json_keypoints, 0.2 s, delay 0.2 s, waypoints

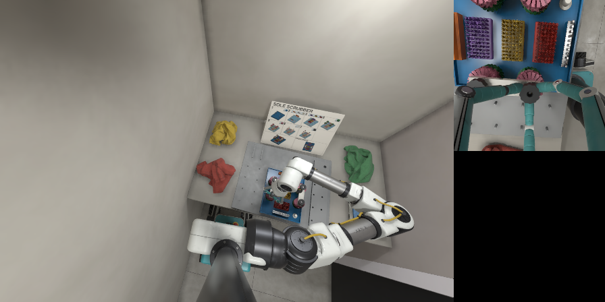R 264 -212 914, 0 0 -100, -85 53 0, 21, tips 0 -17 198, 15 9 198, -14 8 198. Base. Camera 45 1 1909, 40 7 -92, 16 -99 -1
{"arm": {"points": [264.4, -211.8, 1033.8, 281.8, -222.7, 913.8, 247.0, -200.8, 913.8], "thumb": [0.0, -16.9, 197.9], "index": [15.1, 8.9, 198.3], "middle": [-14.3, 8.2, 198.1]}, "base": [0.0, 0.0, 0.000]}

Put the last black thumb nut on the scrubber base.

{"arm": {"points": [264.5, -213.0, 1033.9, 264.1, -225.9, 913.9, 264.7, -199.9, 914.0], "thumb": [0.0, -1.9, 192.9], "index": [-8.7, -5.8, 188.0], "middle": [8.4, -1.9, 189.1]}, "base": [0.0, -0.2, 0.000]}
